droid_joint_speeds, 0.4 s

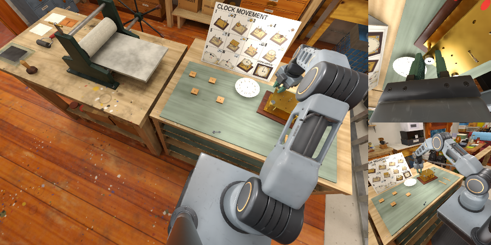R joints 4 55 67 -1 58 -138, 639 -45 101, 0 -1 -100, -72 -69 1, 26. Torso joints 522. Base. Camera -3 191 729, 40 17 -90, 39 -92 0

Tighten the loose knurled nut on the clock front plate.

[0.00, 0.01, -0.01, 0.01, 0.01, 1.08, 1.00, 0.000, 0.000, 0.000, 0.000]
